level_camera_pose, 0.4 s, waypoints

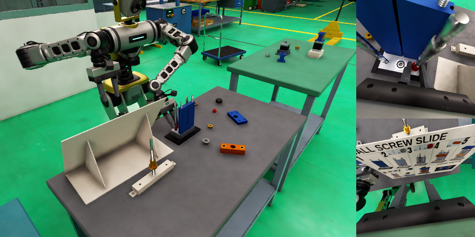R -261 411 789, 10 99 -10, -67 0 -74, 45. L -15 634 917, 48 76 -43, -67 0 -74, 21. Base. Camera 703, 0 55 84, 100 0 0
R435603447510599490433500426045 L496658479548576457433500426021 B500500500

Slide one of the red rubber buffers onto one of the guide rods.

L496663479548576456433500426000
